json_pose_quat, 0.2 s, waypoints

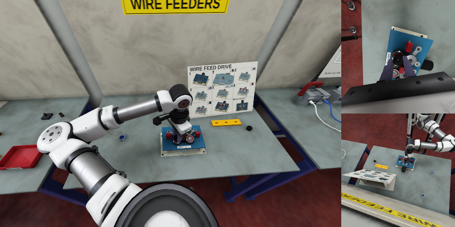R 568 -57 112, 0 0 -100, 89 45 0, 26. Base. Head -4 47. Camera 250 -5 599, 68 -5 -73, -7 -100 0
{"arm": {"position": [0.568, -0.057, 0.112], "rotation": [0.002, -0.523, -0.853, -0.001], "gripper": 0.026}, "base": [0.000, 0.000, 0.000], "head": [-0.068, 0.815]}

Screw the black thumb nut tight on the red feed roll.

{"arm": {"position": [0.569, -0.057, 0.112], "rotation": [-0.001, -0.523, -0.853, 0.000], "gripper": 0.032}, "head": [-0.061, 0.814]}
